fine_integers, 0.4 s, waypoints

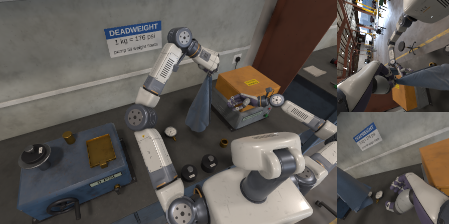R 530 -221 1153, -10 88 -47, 99 11 -1, 34, tips 15 22 124, 21 71 126, 4 71 126, -13 72 122, -28 74 109. L 513 -28 1414, 41 -40 -82, 70 72 0, 0, tips 14 -49 122, 23 -52 126, 4 -45 124, -13 -47 121, -27 -49 109. Base. Camera -92 311 1854, 68 -18 -72, -24 -97 1
53035,-22092,115301,-14650,-16226,-8713,3421,1521,2207,12448,2127,7110,12552,412,7146,12555,-1261,7208,12201,-2785,7418,10926,51308,-2836,141416,9607,23676,-3089,0,1386,-4880,12211,2323,-5178,12618,447,-4543,12411,-1257,-4679,12145,-2726,-4927,10940,0,0,0

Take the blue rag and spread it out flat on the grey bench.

53031,-22090,115304,-14650,-16227,-8714,3453,1514,2225,12446,2088,7170,12542,402,7194,12534,-1287,7164,12174,-2769,7435,10912,51276,-2860,141433,9618,23670,-3085,0,2036,-7930,10322,1803,-2634,11359,501,-3623,11908,-1255,-4672,12145,-2707,-4993,10936,-1,-8,-1
